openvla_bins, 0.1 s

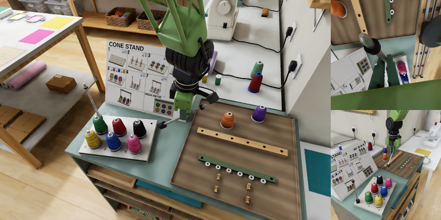R 60 25 649, 1 67 74, -24 72 -65, 9. Camera 683, -6 -68 -73

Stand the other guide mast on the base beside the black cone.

121 122 132 125 136 120 0
